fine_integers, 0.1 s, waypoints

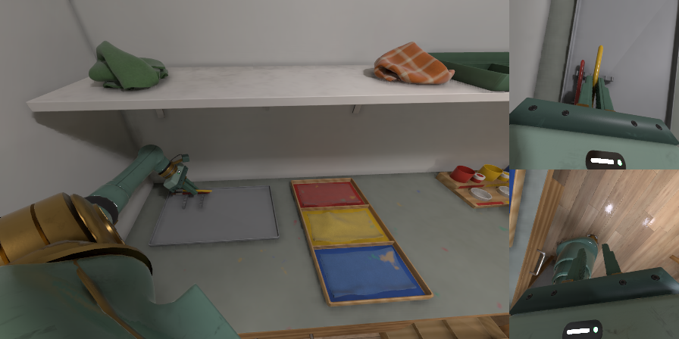R 361 -271 143, 5 0 -100, 0 -100 0, 30. L 369 611 66, 40 -39 -83, -74 -68 -4, 8. Base. Head 41 39. Camera 116 57 628, 58 51 -63, 66 -75 0
36074,-27055,14257,31376,45,798,2979,36918,61117,6595,25851,-11553,8021,836,0,0,0,7215,6799

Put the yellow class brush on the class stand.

36093,-27020,14215,31364,116,870,2979,38626,60251,7890,26015,-13043,7500,37,25,-52,0,7222,6798
